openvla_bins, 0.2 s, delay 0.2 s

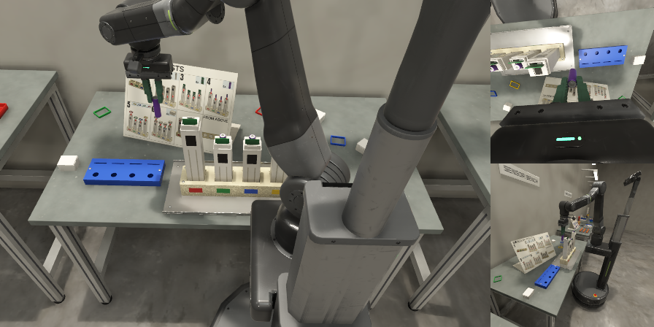R -244 -178 960, -2 69 72, -100 -3 -1, 17. Base. Camera 926, 2 -70 -72

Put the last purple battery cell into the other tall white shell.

152 130 127 128 128 128 20 128 128 128
